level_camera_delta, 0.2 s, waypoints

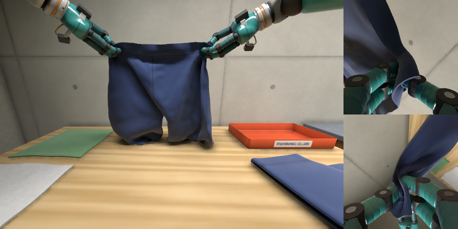R 122 -99 485, -80 42 43, 0 71 -70, 0, tips 0 -7 146, 12 9 148, -12 5 147. L -196 -100 485, 51 47 72, -24 -73 64, 0, tips 0 7 146, 12 -3 147, -12 -5 147. Base. Head 0 15. Camera 290, 0 26 97, 100 0 0

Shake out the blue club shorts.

R504513475500490495500t500531479i500473485m500474484 L500513477496503503500t500468478i500526484m500525485 B500500500
